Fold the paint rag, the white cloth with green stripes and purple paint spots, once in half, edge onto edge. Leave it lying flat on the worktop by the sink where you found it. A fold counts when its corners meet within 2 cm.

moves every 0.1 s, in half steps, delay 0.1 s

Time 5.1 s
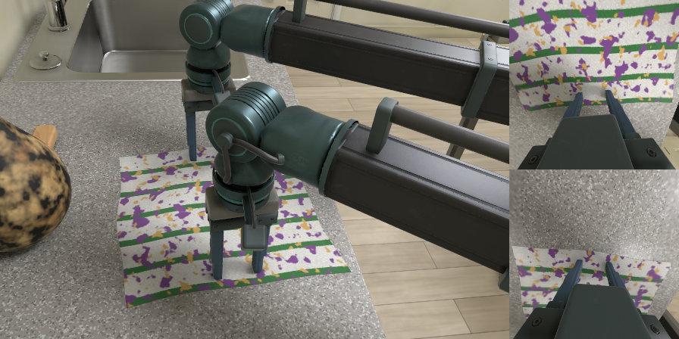C541 R490627406500600500597500524044e514564395 L505627343500600500597500524044e526564330

hold
hold
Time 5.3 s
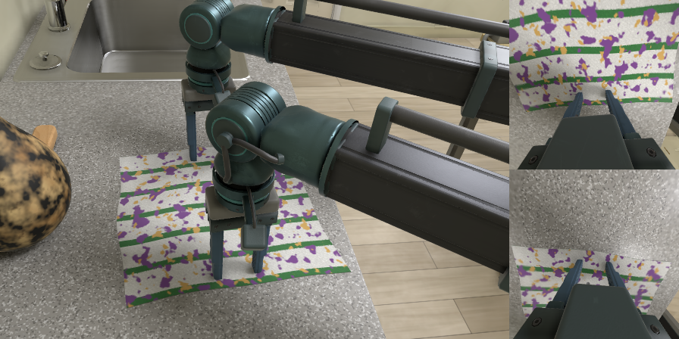C541 R490627406500600500597500524044e514564395 L505627343500600500597500524044e526564330

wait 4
R502498499 L502498499
hold
hold
R500498500500500500489 L500498500500500500490
hold
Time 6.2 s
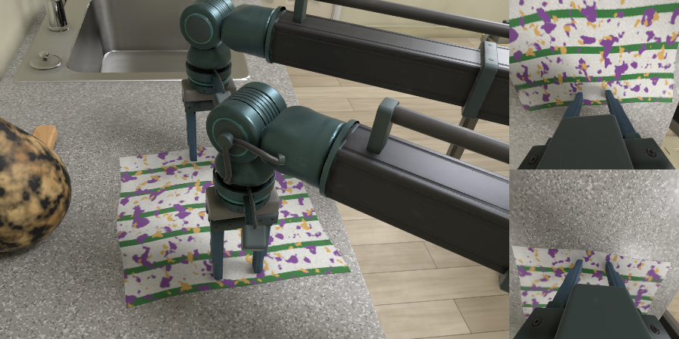C541 R490628406500600501597500524044e514565395 L505627343500600500597500524044e526565330

R502498499500500500490 L502498499500500500490
L502498499501500502500
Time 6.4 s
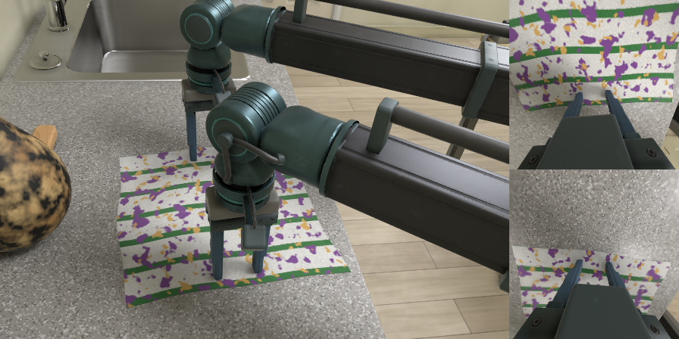C541 R490628406500600501597500524044e514565395 L505627343500600500597500524044e526565330

R500498500499500503490
R500498500499500503490 L500498500499500503490
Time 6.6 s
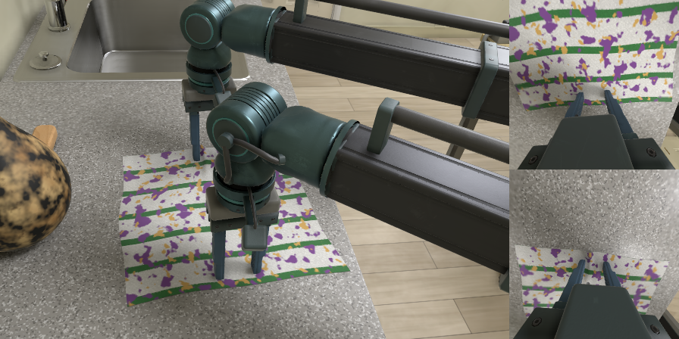C541 R490628406500600501597500524034e514565395 L505627343500600500597500524034e526565330

R500498500500500500490 L500498500499500503490
R500498500500500500490 L500498500501500502490
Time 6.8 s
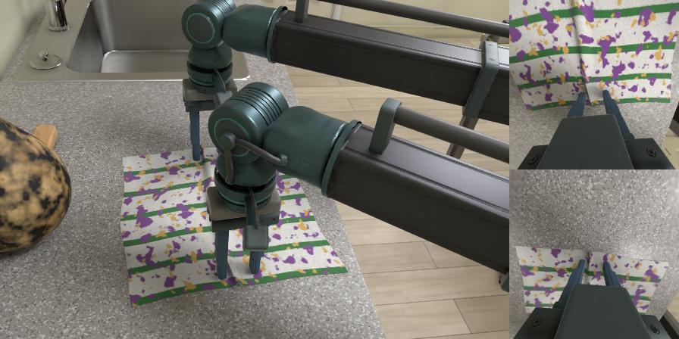C541 R490627406499600500597501524034e514565396 L505627343499600500597501524033e527565330

R500498500499500503490 L500498500501500502490
R502498499499500503490 L500498500499500503490
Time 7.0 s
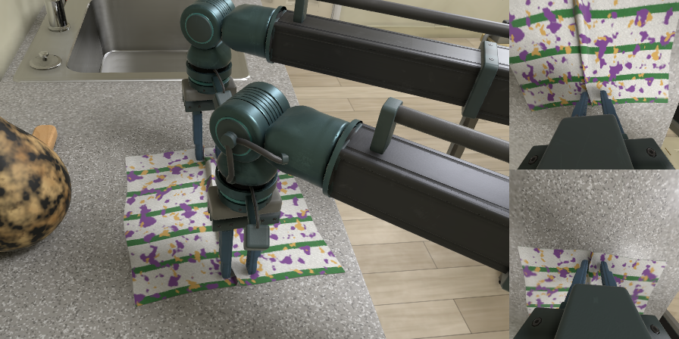C541 R490627406499600500597501524024e514565396 L505627343499600500597501524024e527565330

R502498499501500502490 L500498500499500503490
R500498500501500502491 L500498500499500503490
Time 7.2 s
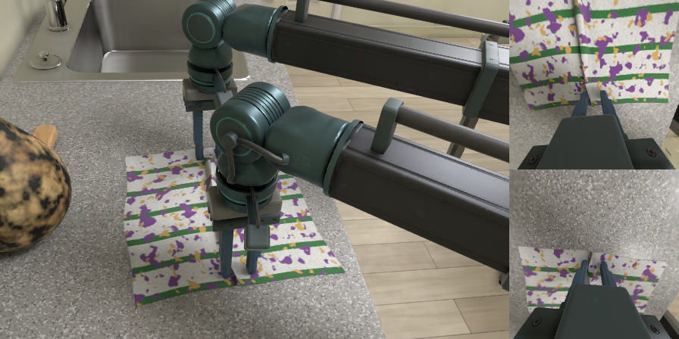C541 R490627406499600500597501524014e515565396 L505627343499600500597501524023e527565330

R500498500501500502493 L499498498499500503492
R500498500499500503493 L499498498501500502493
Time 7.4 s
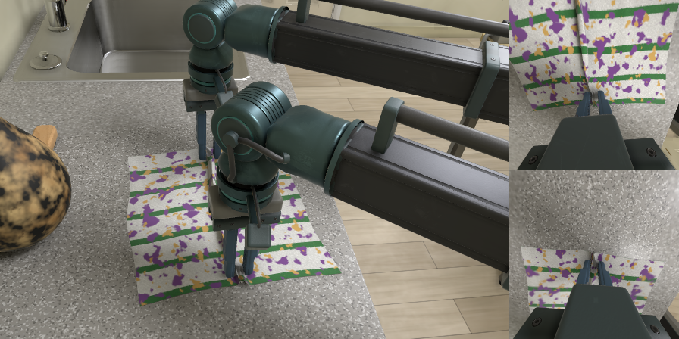C541 R490627406498600500597502524014e515565396 L505627344498600499597502524007e527565330

R500498500499500504493 L500498500499500504500
R500498500497500511500 L500498500497500511495
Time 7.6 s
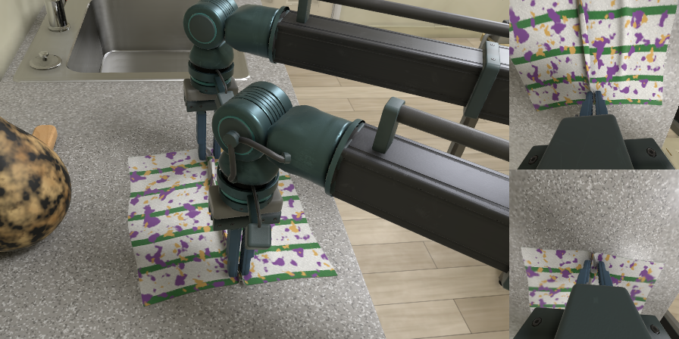C541 R490627406498600500597502524014e515565396 L505627343498600500597502524005e527565330

R500496500494500521500 L500496500496500520500
R500492500494500527495 L500492500494500527500
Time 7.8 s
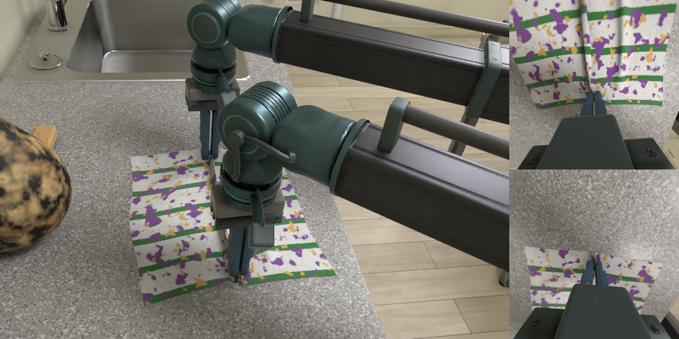C541 R490627406492600498597508524005e520565397 L505627344492600498597508524003e532565331

R500488500494500529500 L500488500492500528500
R500488500495500518500 L502488499495500518500
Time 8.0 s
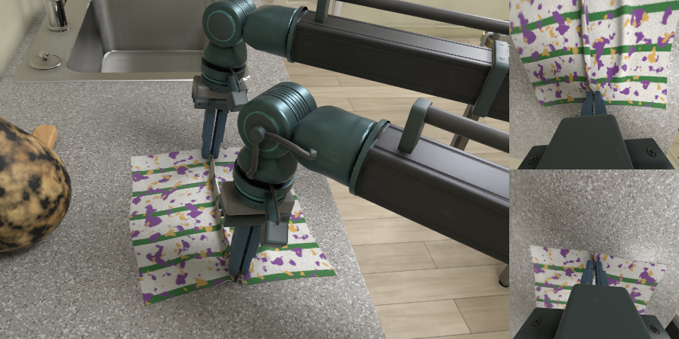C541 R490627406485599497596515523005e523565397 L505627344485599497596516524003e535565331

R503492501498500507500
hold
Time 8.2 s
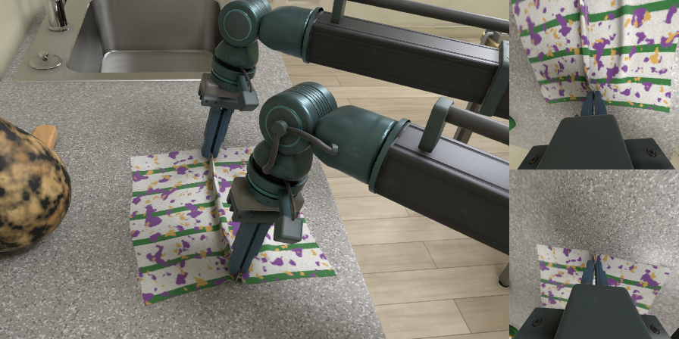C541 R490626406477597495594523523003e527565398 L505626344477597495594523523003e540565332

R502496499
L502496499
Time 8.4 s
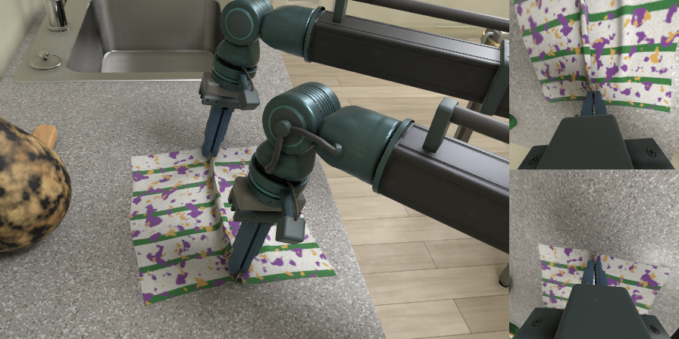C541 R490626406477597495594523523003e528565398 L505626344477597495594523523003e540565332

hold
hold
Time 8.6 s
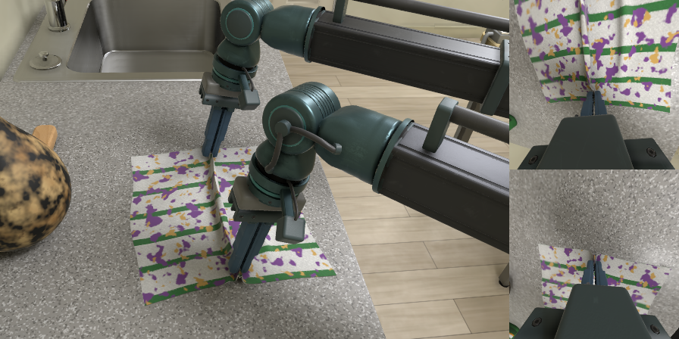C541 R490626406477597495594524523003e528565398 L505626344477597495594523523003e540565332

hold
R499488498496500514500 L499488498496500514500
R497478497494500529500 L497478499492500528500
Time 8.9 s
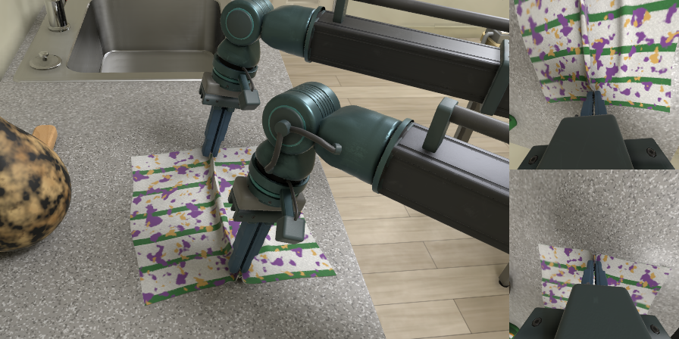C541 R490626406476597494594525523003e530565399 L505626344476597494594525523003e542565332

R497470497494500533500 L497470499492500534500
R493466498491500532500 L493466498494500533500
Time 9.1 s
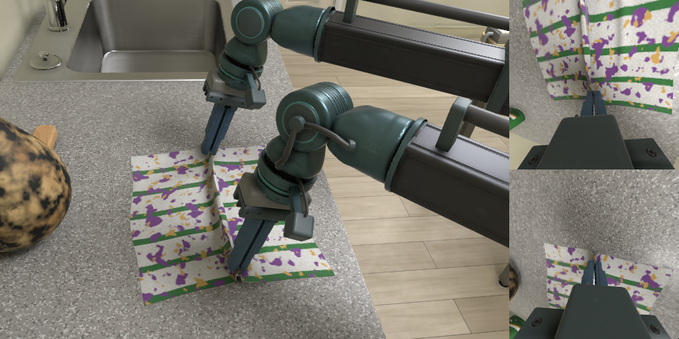C541 R489623405464593492590536522003e536565399 L504623344465593491591536522003e548565333

R491464499491500532500 L491464497493500531500
R488458495492500534500 L488460495491500532500
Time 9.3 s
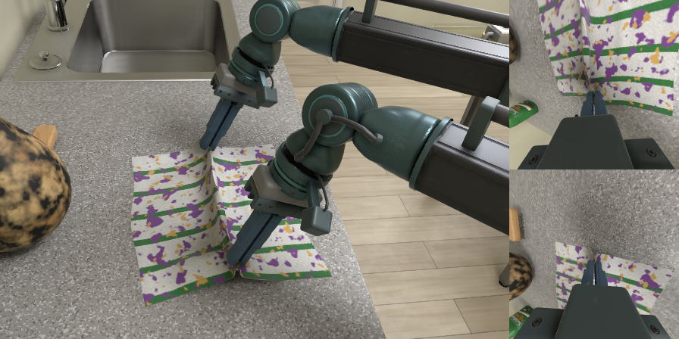C541 R488620405454588489585548521003e541565401 L503620343453588489585548521003e553565334

R486454494492500534500 L486454494492500534500
R482452495491500532500 L484452495492500534500
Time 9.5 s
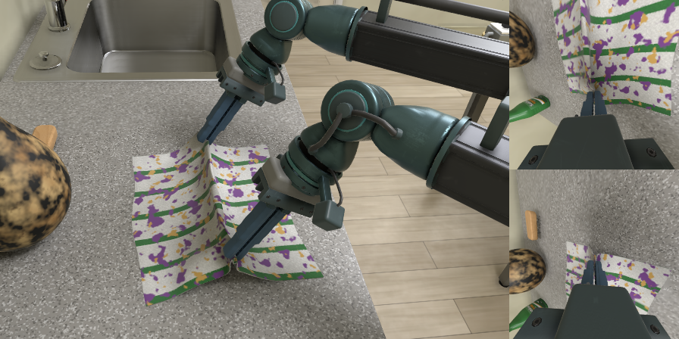C541 R487616405443581487579559519003e546565401 L502616343443581486579558519003e557565335

R479448494491500532500 L479448494491500532500
R477444493494500533500 L477446493493500531500
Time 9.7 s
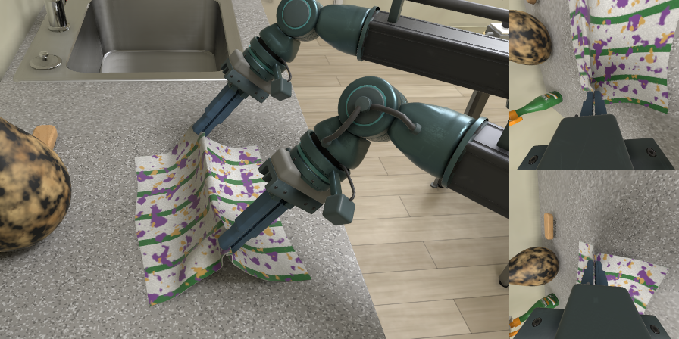C541 R484611404434573484571568517003e549565402 L499611342433573484571568517003e560565335

R472440492494500533500 L472440492494500533500
R468436491491500532500 L470436491492500534500
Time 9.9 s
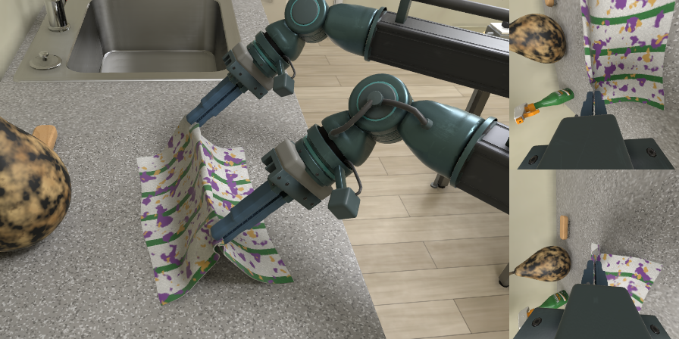C541 R481605404425564483562577516003e551565402 L496605342425564482562577515003e562565335

R465434490491500532500 L465436490491500532500
R463434490493500531500 L463436490493500531500
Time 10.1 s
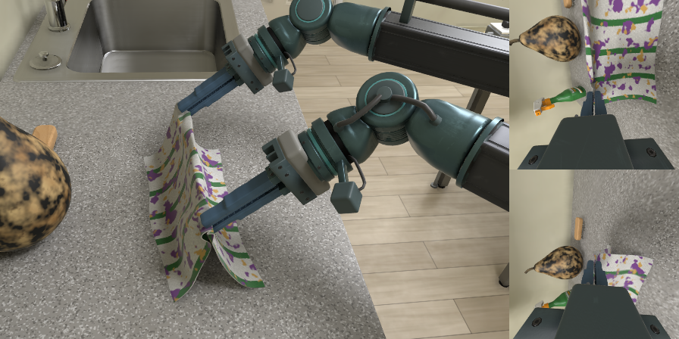C541 R478599403418554480552584513003e551565402 L493599341418554480552584513003e562565335

R467440489494500527500 L467442489494500527500
R474452491495500523500 L474452491494500521500
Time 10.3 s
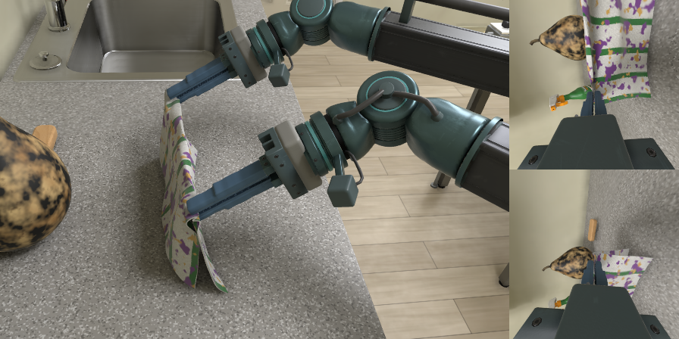C541 R473593402412543479542590511003e550565402 L488593340412543479542590511003e561565335

R486470496 L486470496497500511500
L497486499499500504500
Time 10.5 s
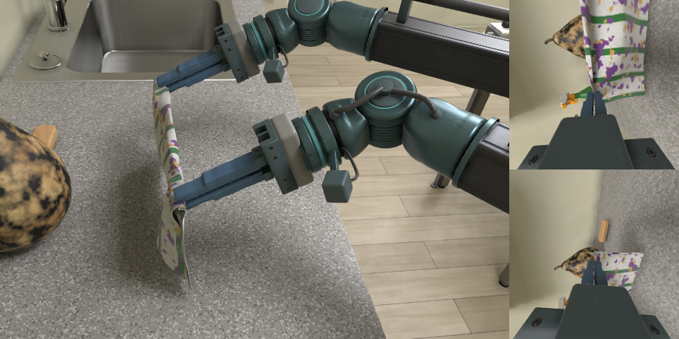C541 R471589401410538479537592509003e550565402 L486589339410538478537592509003e561565335

hold
hold
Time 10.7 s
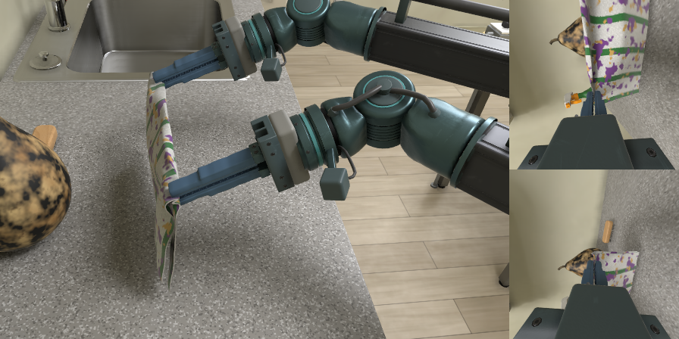C541 R471588401409536479535593509003e550565402 L485588339409536478535593509003e560565335

R502494499
hold
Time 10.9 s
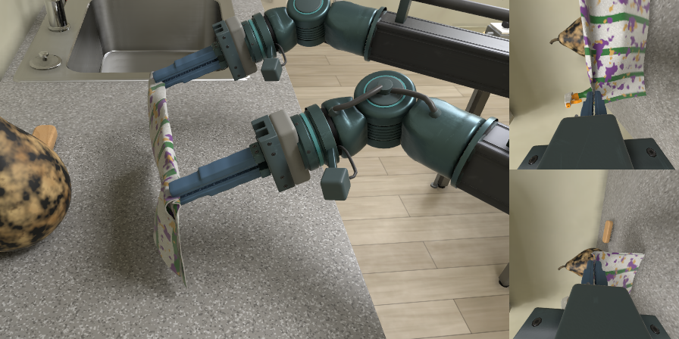C541 R471588401409536479535593509003e550565402 L486588339409536478535593509003e560565335

hold
R502494499500500500500 L503494497
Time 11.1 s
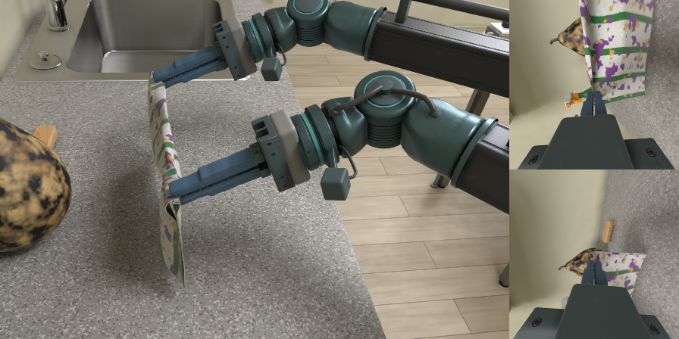C541 R471588401409536479535593509003e550565402 L486588339409536478535593509003e560565335

L503494497501500502500
hold
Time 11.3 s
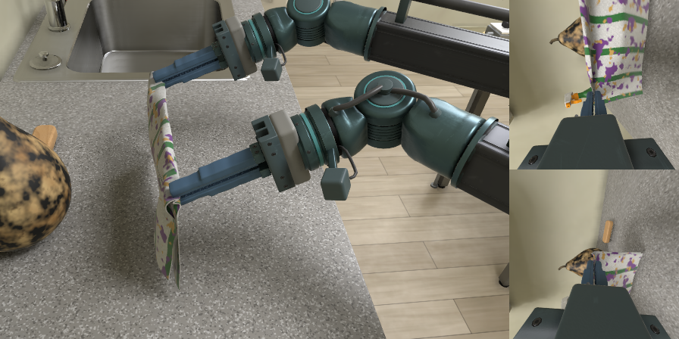C541 R471588401409536478535593509003e550565402 L486588339409536478535593509003e561565335

hold
hold
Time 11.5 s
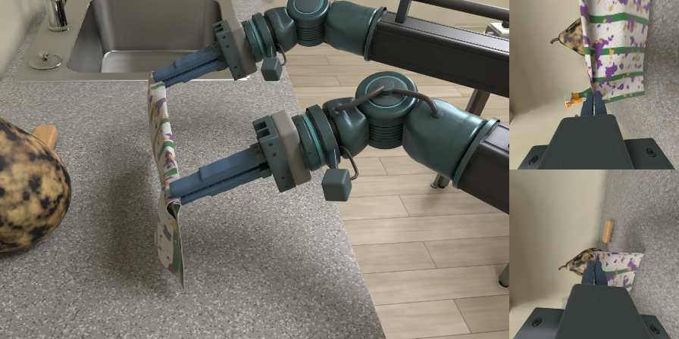C541 R471588401409536478535593509003e550565402 L486588339409536478535593509003e561565335

R528512504502500493500 L529512506501500491500
R558530511503500484500 L557532514503500482500
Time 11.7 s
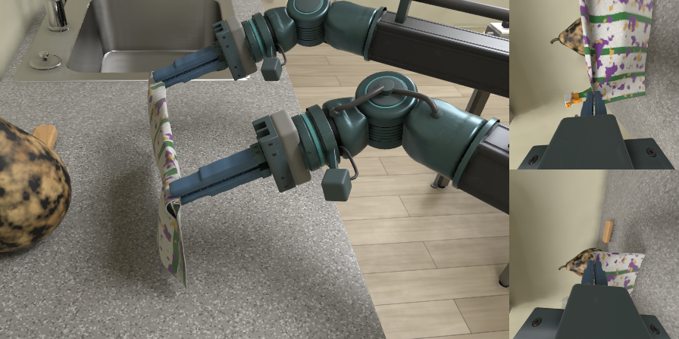C541 R471588401409536478535593509003e550565402 L486588339409536478535593509003e561565335

R577544518505500475500 L574544517505500475500
R581554519508500470500 L581554519508500470500
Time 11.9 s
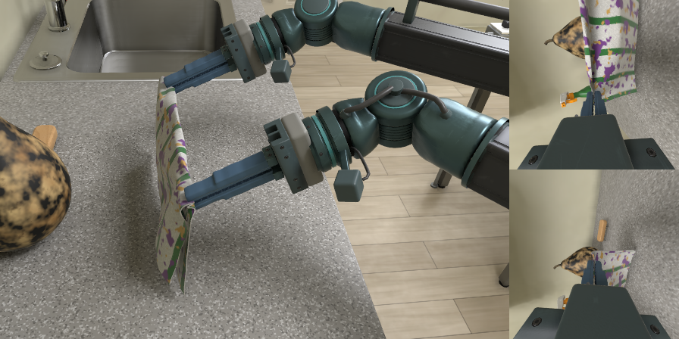C541 R477592402412542479540591510003e554565403 L492591340412542479541591510003e565565336

R574558517509500468500 L576558516509498468500
R568556516509500468500 L567556515509500468500
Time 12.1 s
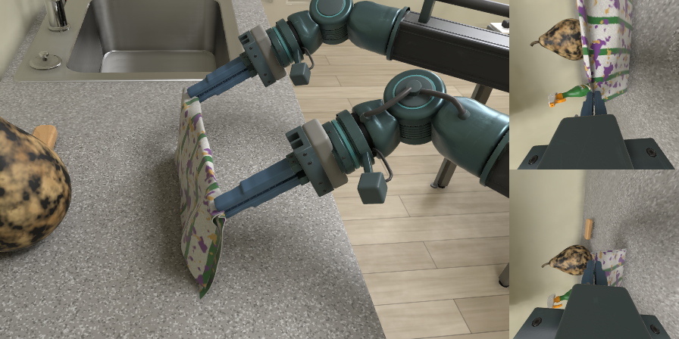C541 R488599405418554481553584513003e561565404 L503599343418554480553584513003e571565336

R564554516509500468500 L561554514509500468500
R559550513508500466500 L559552513506500467500
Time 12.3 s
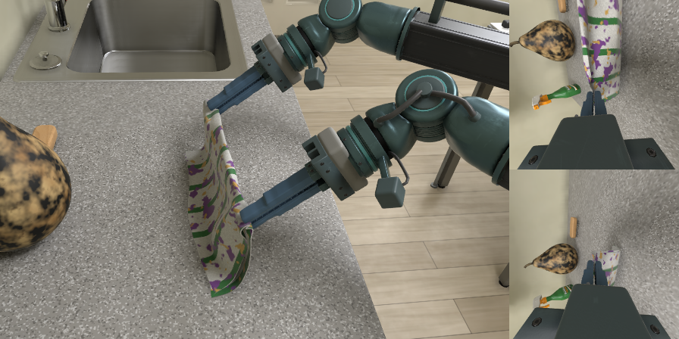C541 R493604406423562482560579515003e562565404 L508604344423562482560579515003e572565336

R554548512508500466500 L556548512506500467500
R552544513509500468500 L552544511509500468500
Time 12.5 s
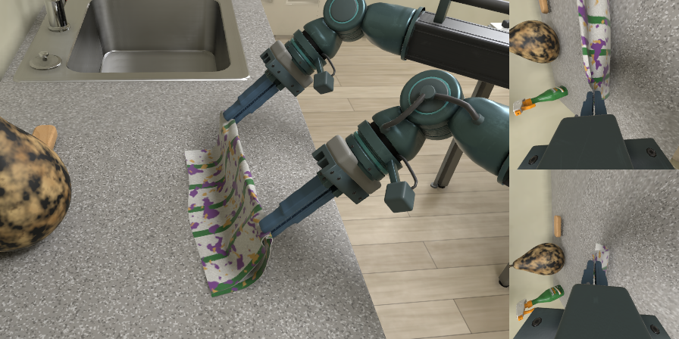C541 R500610408432571484569570517003e564565404 L515610346432571483569570517003e574565337

R549540510509500468500 L547542510509500468500
R545536509507500469500 L545538509509500468500
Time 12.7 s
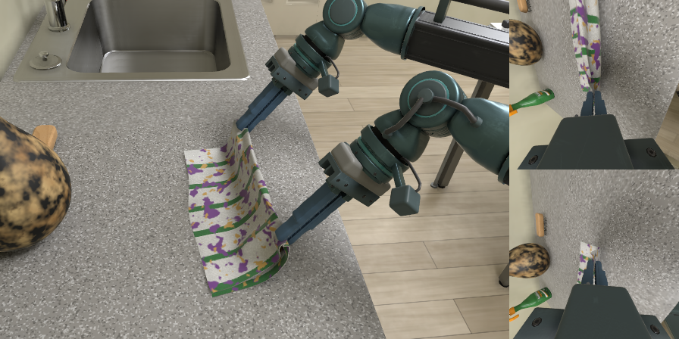C541 R507616410443581487579558520003e563565404 L522616347443581486579558519003e573565337

R536530508508500470500 L538530507508500470500
R529524506507500475540 L529522506505500475540
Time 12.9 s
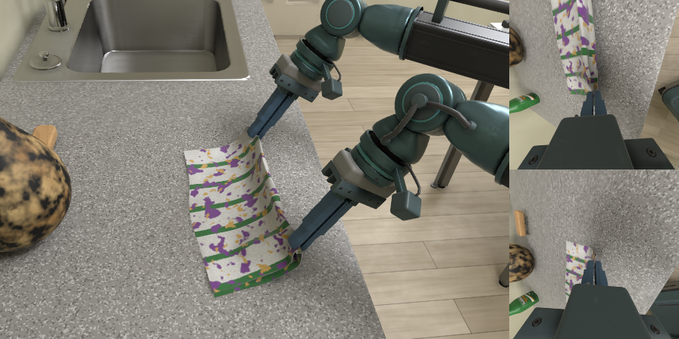C541 R510619411451586488584550521003e563565404 L525619348451587488584550520003e572565336

R518512503503500484540 L518512503503500484540
R506502500503500495540 L506502500502500493540
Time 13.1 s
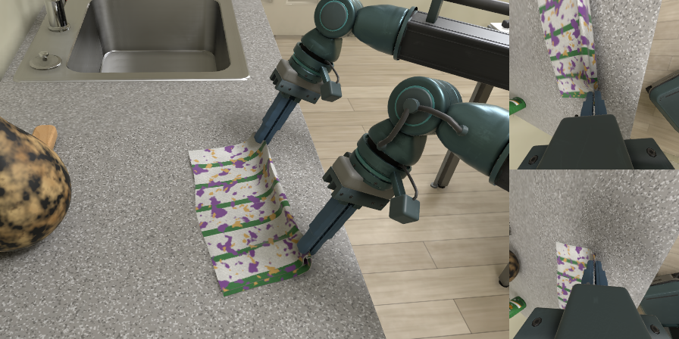C541 R514623411461592491589540522003e560565404 L529622349461591491589540521003e570565336

R502496499502500499540 L501498497499500498540
R502496499500500500540 L501496497500500500540
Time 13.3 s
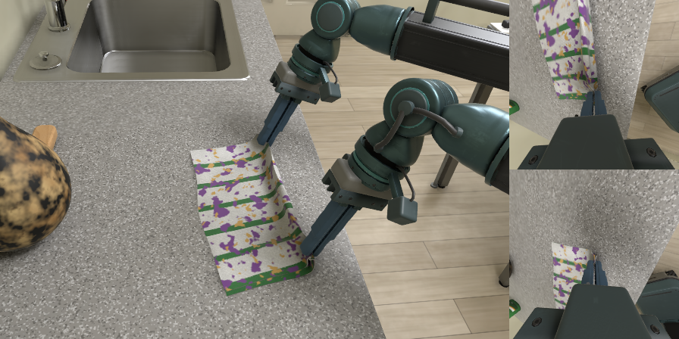C541 R514623412462592491589539522003e560565403 L529623349462592491590539522003e570565336

R502496499500500500529 L500496500500500500540
L500496500500500500540
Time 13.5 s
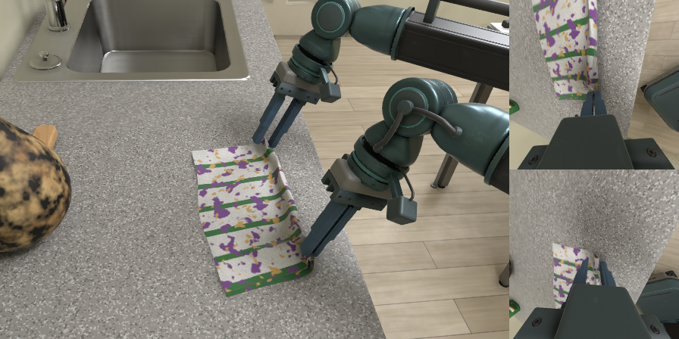C541 R514623412462592492589539522036e560565403 L529623349462592491590539521004e570565336

L502496499500500500532
hold
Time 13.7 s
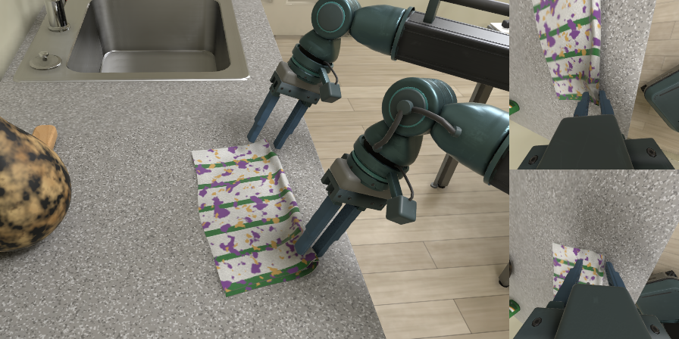C541 R514623412462592492589539522044e560565403 L529623349462592491590539521033e570565336

hold
hold
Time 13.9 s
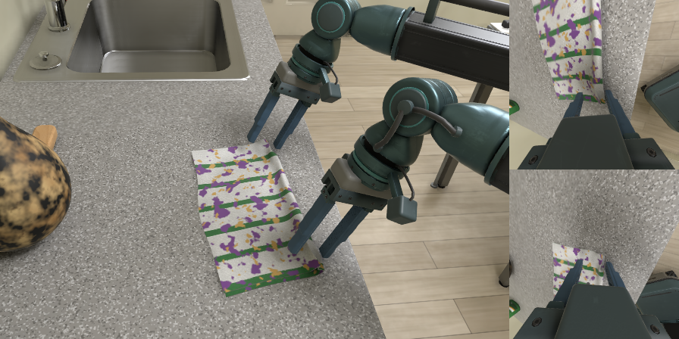C541 R514623412462592492589539522044e560565403 L529623349462592491590539521044e570565336

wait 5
R502488499e497490503 L501488497e500490500
R502472499e497476503 L501472497e500476500
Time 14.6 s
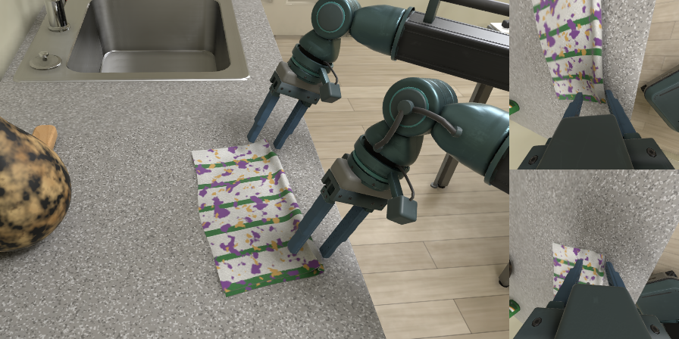C541 R514623412462592492589539522044e560564403 L529623349462592491590539521044e570564336

R502456499e499462503 L502456499e501462502
R501444497e503456503 L502444499e504456501
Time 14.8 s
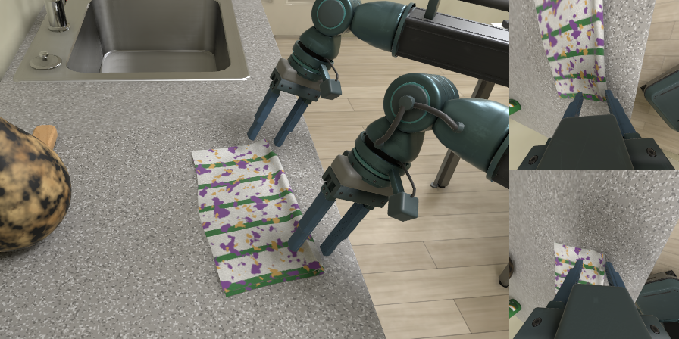C541 R514619412462592492589539522044e560560403 L529619349462592491590539521044e570560336

R501440497e507456502 L502440499e507456502
R502442499499500498500e503458503 L502442499e504458501
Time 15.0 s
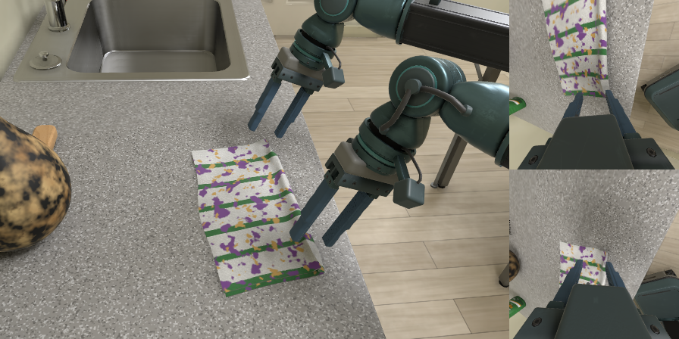C541 R514615411461592491589540522044e560557403 L529615349461592491589540521044e570557336

R500444500e499458504 L502446499e500458500
R500450500e496458501 L502450499e497458499
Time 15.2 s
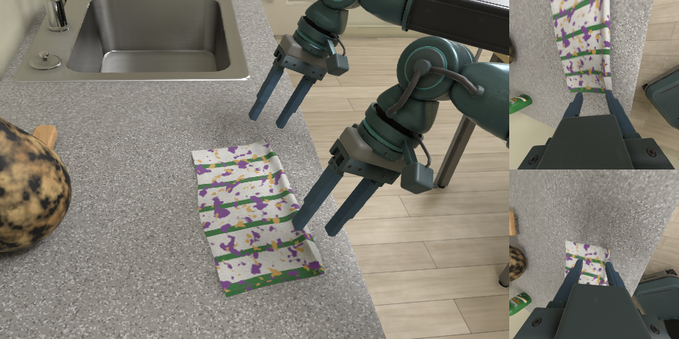C541 R514610411460591491589541522044e561552404 L529610349461591490589541521044e571552336

R502462499e491462499 L501462497e494462500
R502480499e495480497 L501480497e494480500
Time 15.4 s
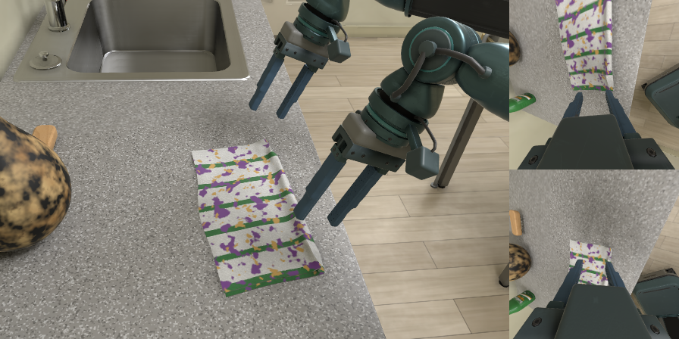C541 R514604412461592491589540522044e560545404 L529604349462592491589540521044e570545336

hold
R501498497 L500498500
